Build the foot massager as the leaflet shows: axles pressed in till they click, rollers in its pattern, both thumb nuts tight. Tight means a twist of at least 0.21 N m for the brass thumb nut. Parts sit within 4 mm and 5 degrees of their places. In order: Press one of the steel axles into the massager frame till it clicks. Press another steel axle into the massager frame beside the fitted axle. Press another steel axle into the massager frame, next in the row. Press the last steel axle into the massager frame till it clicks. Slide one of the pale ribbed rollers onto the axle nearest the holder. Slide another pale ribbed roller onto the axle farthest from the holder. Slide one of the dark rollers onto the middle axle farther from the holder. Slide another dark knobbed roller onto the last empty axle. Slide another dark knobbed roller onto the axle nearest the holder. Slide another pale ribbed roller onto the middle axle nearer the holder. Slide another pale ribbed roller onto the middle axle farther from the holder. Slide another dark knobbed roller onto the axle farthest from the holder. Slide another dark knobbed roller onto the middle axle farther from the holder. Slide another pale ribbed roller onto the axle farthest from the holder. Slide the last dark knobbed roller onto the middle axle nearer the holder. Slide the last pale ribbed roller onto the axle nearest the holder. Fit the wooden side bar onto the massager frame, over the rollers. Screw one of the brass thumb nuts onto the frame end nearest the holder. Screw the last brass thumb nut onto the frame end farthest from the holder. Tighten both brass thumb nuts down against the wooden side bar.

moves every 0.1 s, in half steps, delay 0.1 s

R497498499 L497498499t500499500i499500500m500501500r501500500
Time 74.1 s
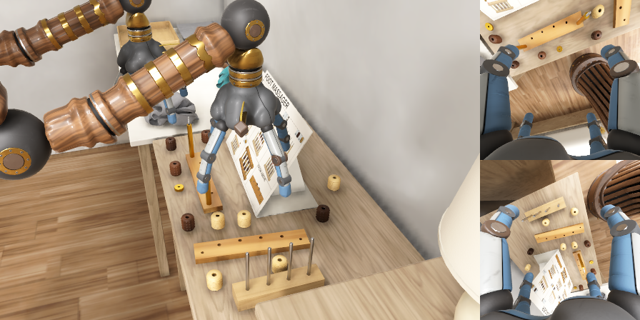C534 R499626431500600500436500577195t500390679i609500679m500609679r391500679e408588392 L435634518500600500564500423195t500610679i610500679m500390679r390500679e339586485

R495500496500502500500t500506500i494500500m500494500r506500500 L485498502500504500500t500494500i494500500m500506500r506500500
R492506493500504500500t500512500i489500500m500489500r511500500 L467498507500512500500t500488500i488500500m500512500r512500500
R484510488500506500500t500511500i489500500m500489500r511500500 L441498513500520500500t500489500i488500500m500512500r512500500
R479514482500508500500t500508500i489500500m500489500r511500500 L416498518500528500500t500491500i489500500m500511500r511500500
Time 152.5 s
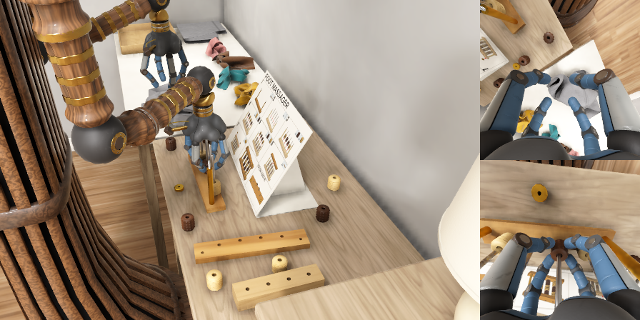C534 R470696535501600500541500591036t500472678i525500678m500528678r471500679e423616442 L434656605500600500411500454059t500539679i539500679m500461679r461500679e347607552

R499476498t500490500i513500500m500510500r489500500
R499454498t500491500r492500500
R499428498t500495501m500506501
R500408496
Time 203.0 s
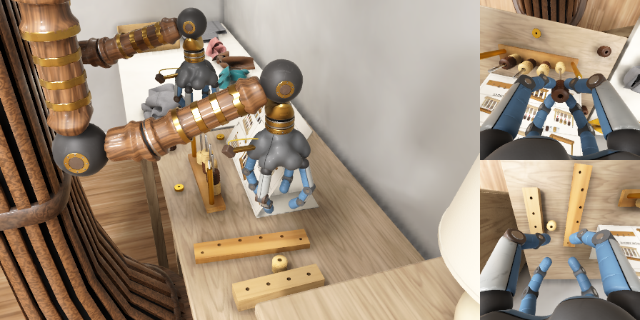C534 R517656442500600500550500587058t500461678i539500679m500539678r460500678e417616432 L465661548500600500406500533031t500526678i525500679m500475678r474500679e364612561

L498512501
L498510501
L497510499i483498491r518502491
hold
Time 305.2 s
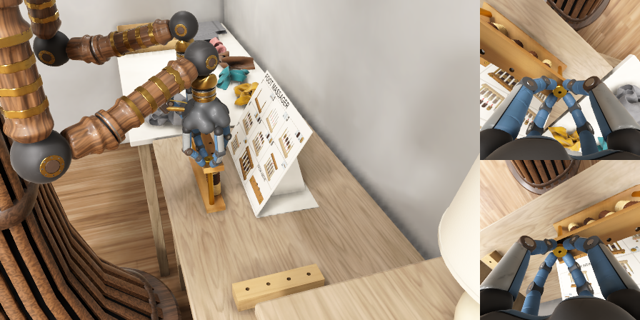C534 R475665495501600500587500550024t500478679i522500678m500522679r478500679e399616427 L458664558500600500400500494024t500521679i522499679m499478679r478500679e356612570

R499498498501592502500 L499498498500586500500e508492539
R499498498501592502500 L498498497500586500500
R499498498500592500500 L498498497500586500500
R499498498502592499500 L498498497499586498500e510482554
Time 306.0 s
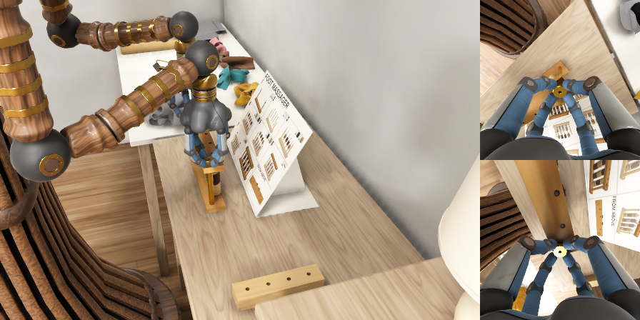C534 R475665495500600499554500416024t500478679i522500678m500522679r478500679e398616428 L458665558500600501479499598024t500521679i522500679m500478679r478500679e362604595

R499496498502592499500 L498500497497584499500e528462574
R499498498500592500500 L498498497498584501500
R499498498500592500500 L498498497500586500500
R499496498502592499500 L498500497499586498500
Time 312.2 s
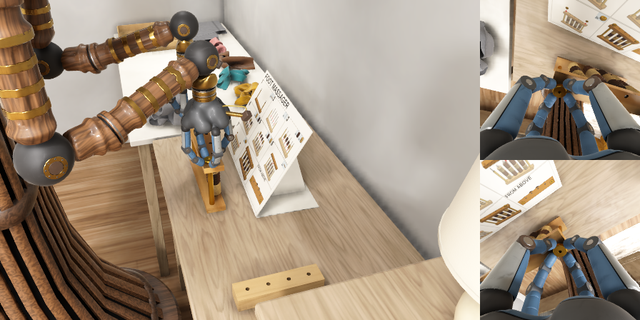C534 R475664495500600500411500454026t500477679i523500680m500523680r477500679e401616425 L459664558500600500598500479027t500522680i524500679m501476680r476500679e357615552

R497500499500576500500t500504497i491500496m500493495r506500496 L499500498500574500500t500493496i494500496m500508496r506499496e499500514
R499500498500590500500t500508496i487501494m499488494r510500494 L499500498500590500500t500490495i490501494m500512494r511499494
R499500498500592500500t500509496i486501493m499487494r512500494 L497500499500592500500t500489495i488501493m501513493r512499493
R499498498500592500500m499488494 L497498499500592500500i489502494m501513494r512499494
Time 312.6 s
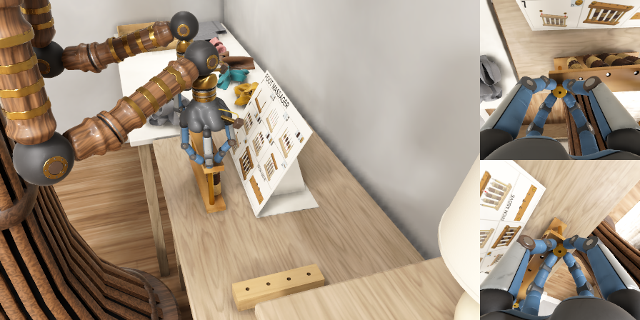C534 R475665495500600500400500501025t500477679i522499679m501522679r478500679e401616425 L459665558500600500577500437024t500521679i522499679m500477679r478501679e357615554

R497498499502592499500 L497498499500592500500
R497498499502592499500 L497498499500590500500e501498518
R497498499500592500500 L497498499500592500500
R499498498501594502500 L497498499500592500500
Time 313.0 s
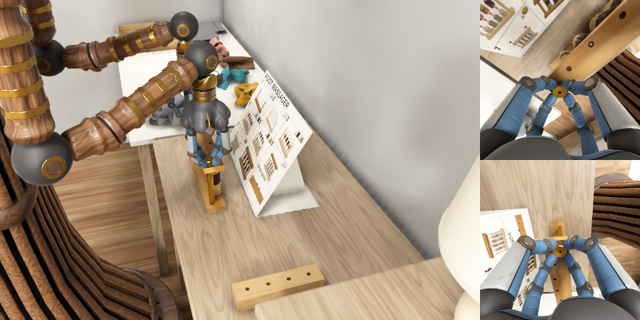C534 R475665495501600500425500566024t500478679i522500679m500522679r478500679e400616426 L458665558500600500518500402024t500521679i522499678m500477679r478501678e356614557

R499498498501594502500 L498498501500592500500
R497498499500592500500 L500498500500592500500e502498520
R497498499500592500500 L499498498500592500500
R497498499500592500500 L500498500500592500500
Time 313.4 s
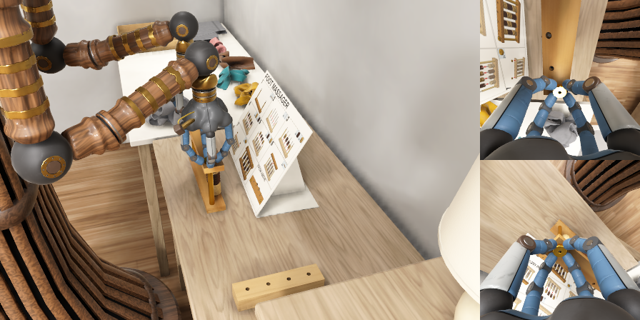C534 R475665495500600500487500599024t500478679i522500679m500522679r478500679e400616426 L458665558500600500449500414024t500521679i522499678m500477679r478501678e356614561

R497498499500592500500i488500494m501487494r512499494 L500498500500590500500
R499498498501592502500 L499498498499590498500e501496527
R499498498501592502500 L499498498499592498500
R499498498500592500500 L499498498500592500500
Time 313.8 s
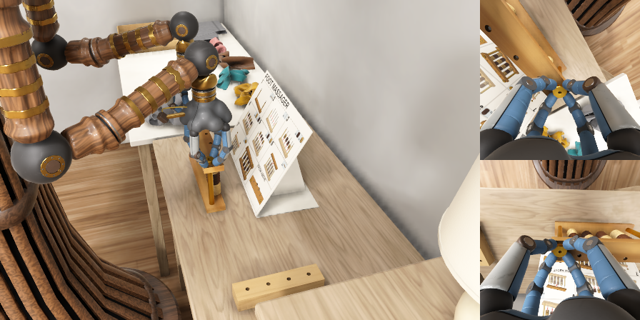C534 R475665495500600500555500584024t500478679i522500679m500522679r478500679e399616427 L458665558500600500405500467024t500521679i522499678m500477679r478501678e356613566

R499498498500592500500 L499498498500592500500e505492534
R499498498500592500500 L498498497500592500500i490503495m502513494r511498494
R497498499500594500500 L499498498500592500500
R497498499502594499500 L500498500499592498500i494502497m505513493r514499493e506488547
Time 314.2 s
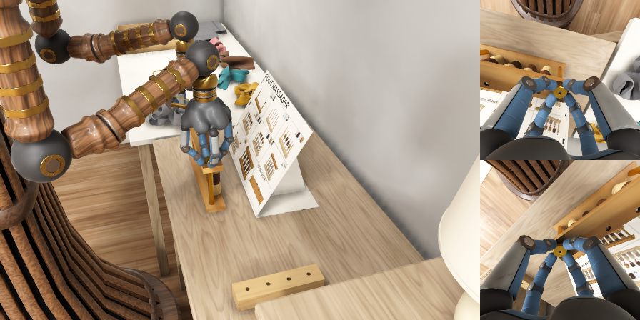C534 R475665495500600500596500527024t500478679i522500679m500521679r478500679e399616428 L458665558499600500407499537026t500522680i520500677m498477679r476500679e357611573

R498498497502592499500 L497500499499592498500i498500499m505514493r517501492
R498498497500592500500 L498500497500594500500t500491495i493497496m499513493r515502493
R499498498500592500500 L497498495500594500500i492496496m497512494e516476565
R499498498500592500500 L497498495499592498500r514502494
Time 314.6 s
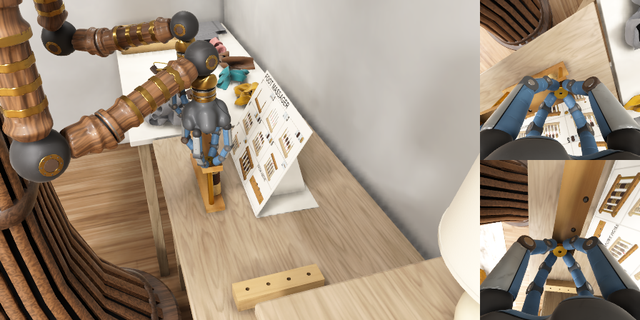C534 R475665496500600500590500457024t500478679i522500679m500521679r478500679e398616428 L459665559499600500454499589023t500520679i518503676m501478679r474498679e359608584

R499498498502592499500 L499500494499592498500
R499498498502592499500 L499498494497592499500e530464577
R499498498500592500500 L498498492498592501500
R499498498500592500500 L498500492498592501500
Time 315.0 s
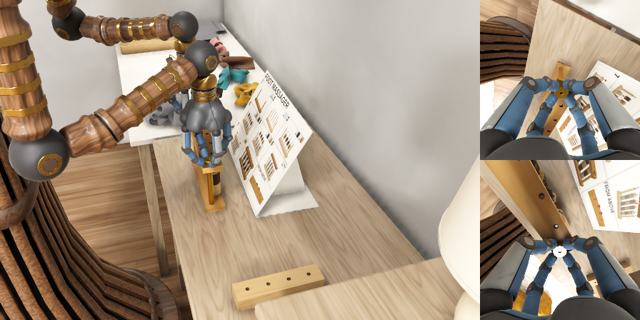C534 R475665495500600500532500405024t500478679i522500679m500522679r478500679e398616429 L458665559500600501532499595024t500521680i517502676m499478679r474500680e366599605

R499498498502592499500 L498500492497592499500m501511495r515498494
R499498498502592499500 L497498490497592499500
R499498498502590499500 L495498491498590501500
R497498499500562500500 L495500491498560501500
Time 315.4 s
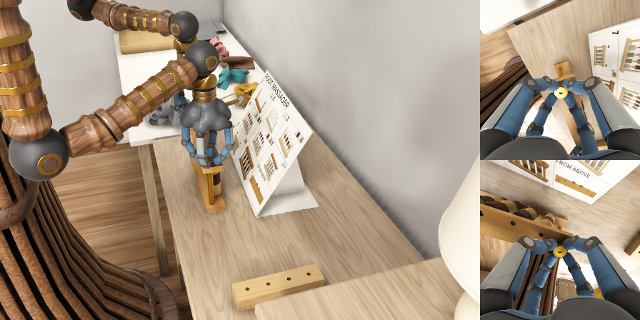C534 R475665495500600500462500408024t500478679i522500679m500522679r478500679e397616429 L459664559500600501586499552024t500521679i519502677m500477679r475499680e376587621

L496500493497524499500i491498495m498512494r513500494
L496500493497504499500
hold
Rt500506497i489500495m500489494r510499495 Lt501492496i492499496m498510495r510501495
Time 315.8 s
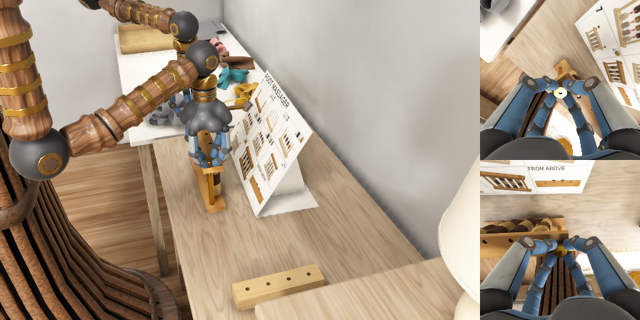C534 R475665495500600499445499416024t500478679i522500679m501522679r478500679e397616429 L459665559500600501594500534024t500521679i519502677m501477679r476499680e378584623

R500496500t500503499i495500498m500495498r504500498 L496498493t500496499i497500499m499504498r504500498
Rt500499500i500500499m500501500r499500500 L496496493t500501500i501500500m500499500r499500500e491510489
R497492499502500499500i501500500m500501500r499500500 L496492493e485516481
R497486499502498499500t500498500i502500500m500501500r498499500 L497488495500496500500t500501499i501499500m500498500r499500500e484518479
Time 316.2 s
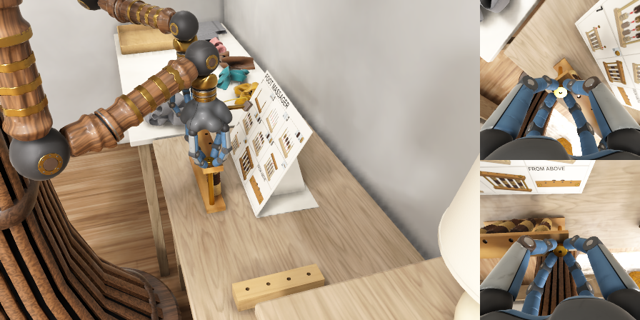C534 R475665495500600499445499416026t500478679i523500680m501523680r477500679e397616429 L459664559500600500594500534026t500522680i520503677m501476680r475499680e377585622

R499488498500466500500t500497500i502500500m500501499r498500500 L496492497500466500500t500502499i501499499m500498500r497500500e473532465
R499496498500428500500t500495500i504500499m500504499r495500500 L496498497500430500500t500505500i504500500m500495500r495500500e460550442
R499500498500412500500t500493500i507500500m500508500r492500500 L496500497500412500500t500509500i510499501m500492500r493500500
R498500497500408500500i506500500m499507500 L499498498503408501500m499494500r495501500
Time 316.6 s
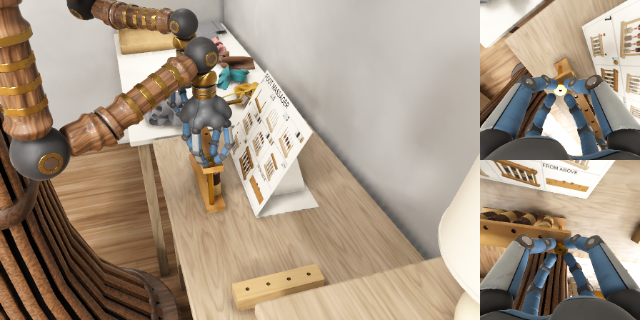C534 R475663496500600500469500405031t500474679i526500679m501525679r475500679e398616429 L458663558500600499582500558032t500525679i522502677m501474680r472499680e370592614

R498498497500408500500 L499498498503408501500i506499501m499496499r498501499
R499498498500412500500 L498500497501410502500i503499501e478536437
R499500498500414500500 L498500497501414502500
R499500498500412500500 L499500498503414501500e483528438
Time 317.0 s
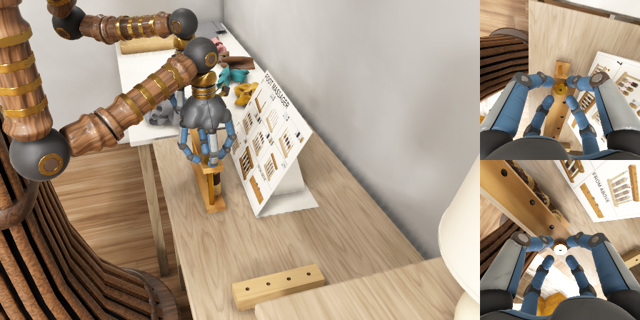C534 R475663495500600500538500407043t500469679i531500679m500532679r468500679e398616429 L458663558500600499525501597044t500532679i530501678m500468679r468500679e363602598

R499500498500410500500 L499500498503410501500
R499498498500408500500 L498498497502410499500
R498498497500408500500 L498498497502410499500m500501500
R498498497500408500500 L499498498501408502500e496518445
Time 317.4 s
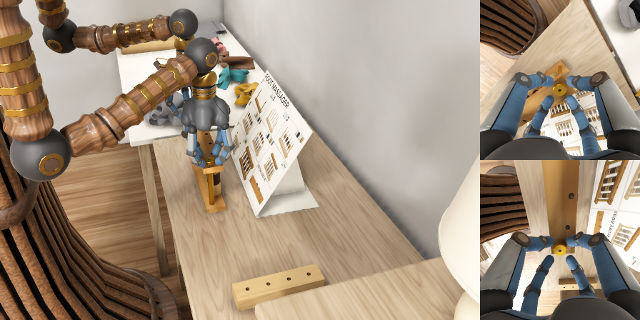C534 R475663496500600500589500454044t500469679i532500679m500532679r468500679e398616428 L458663558500600500458500591045t500532679i531500678m500468678r468500679e358608584

R499500498500408500500 L499498498501408502500
R500500500500408500500 L499500498501410502500
R499500498500408500500 L499500498500410500500
R497498499499408498500 L499498498500408500500e498508469
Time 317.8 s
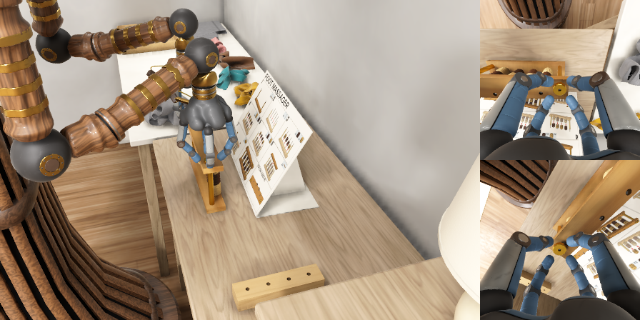C534 R475663495500600500597500523044t500469679i532500679m500532679r468500679e399616428 L458663558500600500409500541044t500532679i531500678m500469678r468500679e357611572

R497498499499408498500 L496498497502408499500
R499498498500408500500 L496498497500410500500
R499500498500408500500 L499498498500410500500
R497500499500408500500 L501498497501408502500
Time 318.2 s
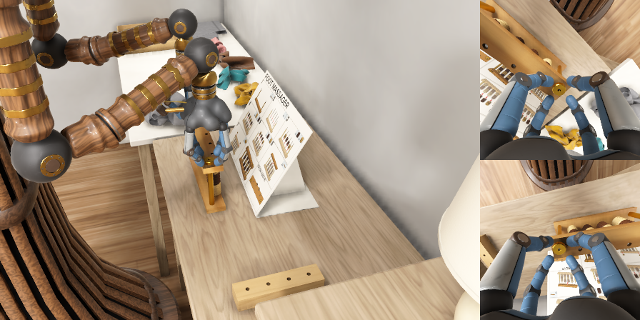C534 R475663495500600500551500586044t500469679i532500679m500532679r468500679e399616427 L458663558500600500407500463044t500532679i531500678m500469678r468500679e356613564

R499498498500408500500 L499500498501408502500e505504481
R499498498500408500500 L499500498500410500500
R497498499499408498500 L497498499500410500500
R497498499499408498500 L497498499500408500500
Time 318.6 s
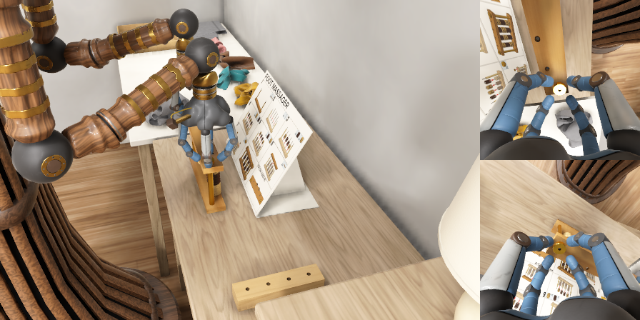C534 R475663495500600500491500600044t500469679i532500679m500532679r468500679e400616427 L459663558500600500446500416044t500532679i531500678m500469678r468500679e357614560

R497500499500408500500 L497498499502408499500
R499500498500408500500 L499498498502408499500
R499498498500408500500 L499498498500410500500
R497498499500408500500 L498500497500410500500e502502492
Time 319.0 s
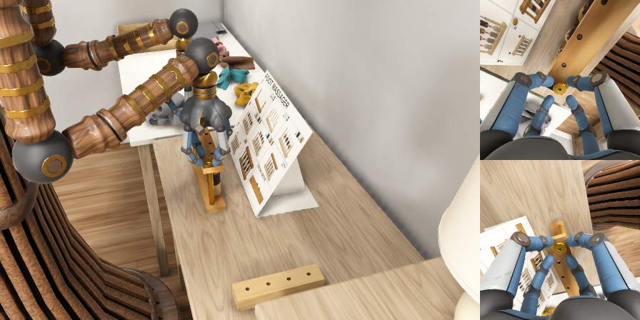C534 R475663495500600500428500569044t500469679i532500679m500532679r468500679e400616427 L458663558500600500514500401044t500532679i531500678m500469678r468500679e357614556

R499502498499408498500 L498502497500408500500
R499502498501408497500 L497502499500408500500
R497502499502408499500 L497502499502408499500
R496504497500408500500 L499504498502410499500
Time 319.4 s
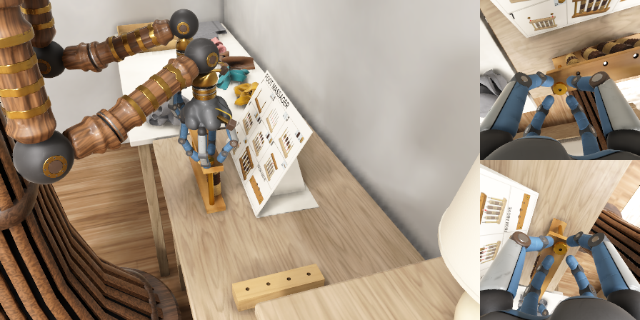C534 R475663496500600500400500496044t500469679i532500679m500532679r468500679e400616426 L458663558500600500581500441044t500532679i531500678m500469678r468500679e357615553

R498504497500426500500 L499502498500428500500
R499500498500464500500 L499500498500464500500
Re507500496
L497500499500500500500
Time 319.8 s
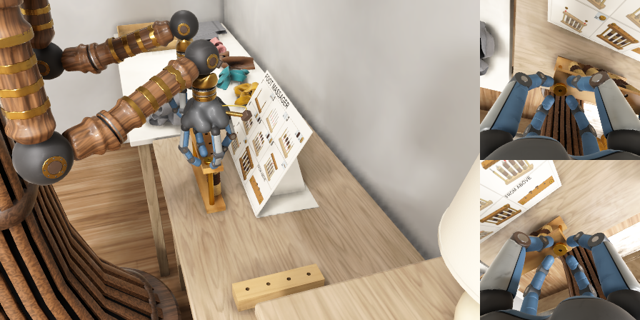C534 R475664495500600500411500454044t500469679i532500679m500532679r468500679e401616426 L459664558500600500598500479044t500532679i531500678m500469678r468500679e357615551

hold
L497498499
R497500499t500505500i494500500m500494500r505500500 Lt500494499i496500500m500504500r505500500
R497502499 L500500500
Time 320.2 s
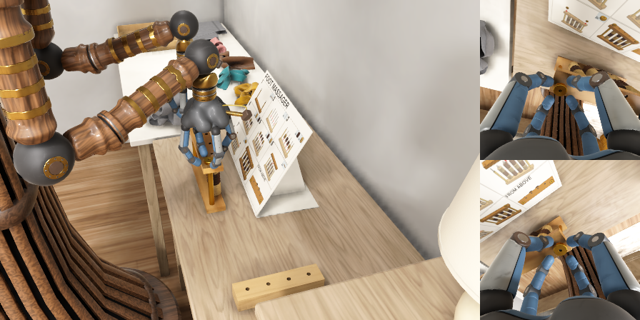C534 R475664495500600500411500455043t500469679i531500679m500532679r468500679e401616425 L458664558500600500598500479044t500532679i531500678m500469678r468500679e357615551

R499504498t500505500i494500500m500494500r506500500 L500502500t500495500i496500500m500504500r505500500
Rt500505500i494500500m500494500r506500500 Lt500496500i496500500m500504500r505500500
Rt500505500i494500500m500494500r506500500 Lt500496500i496500500m500504500r505500500
Rt500505500i494500500m500494500r506500500 Lt500495500i496500500m500504500r505500500
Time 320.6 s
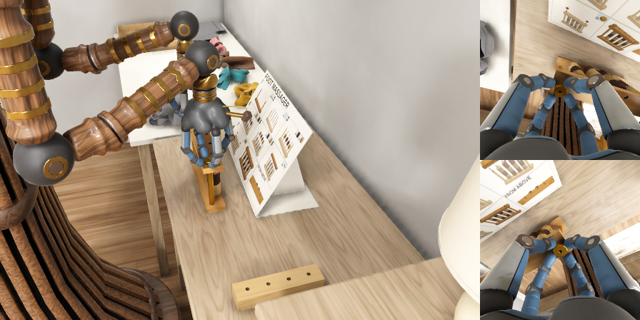C534 R475665495500600500411500455029t500476679i524500680m500524680r475500679e401616425 L459664558499600500598501479032t500525679i526500679m500474679r475500679e357615551

Rt500501500i499500499m500498499r506500499 Lt500496500i495500500m500505500r506500500
Rt500502499i495500498m500495498r503500499 Lt500501500i495500500m500505500r501500499
R497500499500510500500t500505497i490500495m500491495r507500496 L497500499500518500500t500498499i499500499m500501499r503500498
R497500499500536500500t500507496i488500494m500489494r509500494 L497500499500558500500t500495497i495500497m500504497r507500496e499500514
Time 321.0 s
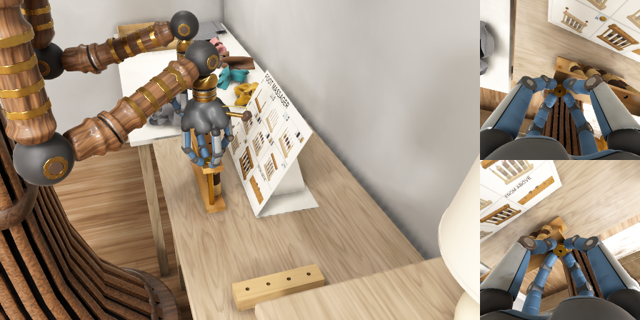C534 R475664495500600500410500456026t500477679i523500680m500523680r478500680e401616425 L459664558500600500597500477027t500524679i523500680m500477679r477500680e357615551

R498500501500554500500r509500495 L499500498500586500500t500491496i492500495m501508495r512500495
R498498501500560500500t500507496i488501494m500489495r510500495 L499498498500594500500t500490495i489501494m501511494r514499493
R497498499500562500500t500508497i486501494m500488495r511500495 L497498499499596498500t500491496r513499494
R497498499500562500500t500509496i485501493m500487494r512500494 L497498499499596498500
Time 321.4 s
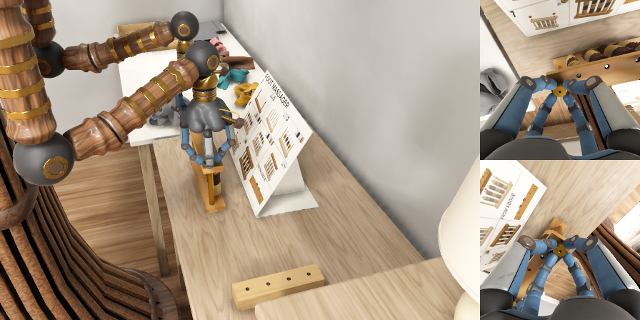C534 R475665495500600500400500495024t500478679i523500680m500522679r479500679e401616425 L459665558500600500565500424024t500521678i522500678m500478678r478500679e357615554

R497498499500560500500 L498498501500596500500
R498498501500560500500 L498498501500596500500r512500494e504498519
R497498499500560500500 L499498498500596500500
R497498499502560499500 L499498498500596500500
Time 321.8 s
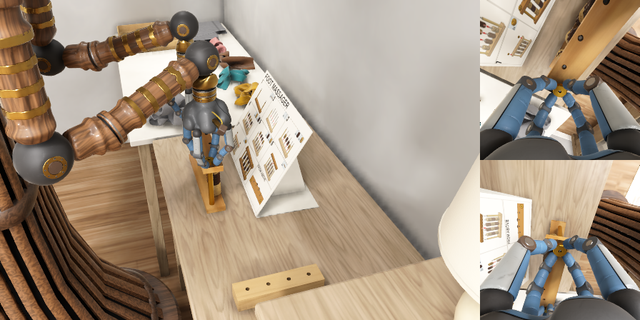C534 R475665495500600500411500546024t500478679i522500680m500521679r479500679e401616426 L459665558500600500486500401024t500521679i522500678m500478678r478500679e357614558

R497498499502560499500 L497498499500596500500
R497498499500562500500 L497498499500596500500e502498520
R498498501500562500500 L500498500500598500500
R498498501500562500500 L500498500500600500500
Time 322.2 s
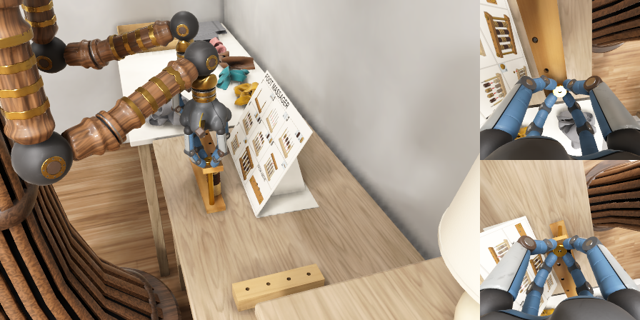C534 R475665495500600500438500578024t500478679i522500680m500521679r479500679e400616426 L459665558499600500429500430024t500521679i522500678m500478678r478500679e357614561

R497498499500564500500 L497498499499600498500e501494527
R497498499501564502500 L497498499499600498500
R497498499501564502500 L499498498500600500500
R497498499500564500500 L499498498500602500500e506494536
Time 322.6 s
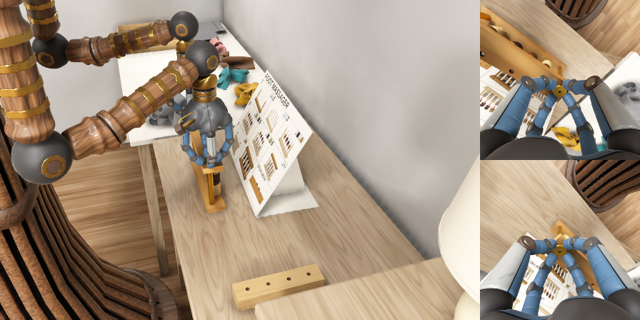C534 R475665495500600500482500598024t500478679i522500680m499521679r478500679e400616426 L459665558500600500400500499024t500521679i522500678m500478678r478500679e356613567

R497498499500564500500 L499498498500604500500i489502495m500510496
R497498499502566499500 L497498499499604498500
R498498501502566499500 L497498499499604498500e507486553
R498498501500566500500 L497498499500606500500
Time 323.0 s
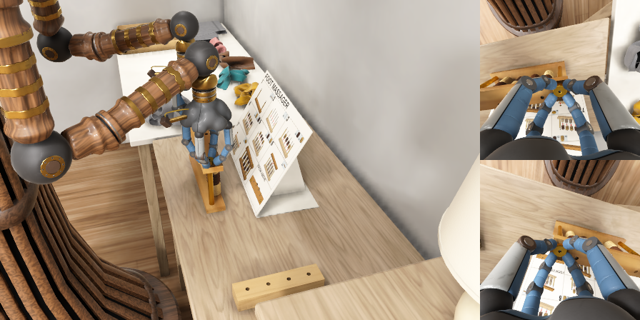C534 R475665495500600500538500592024t500478679i522500680m499521679r478499679e399616427 L459665558500600500438500578024t500521679i522500678m500478678r478500679e358610579

R498498501500566500500 L499498498500606500500e515476567
R499498498500568500500 L499498498499604498500
R497498499500568500500 L497498499499604498500
R497498499502560499500 L497498499500596500500e528464578
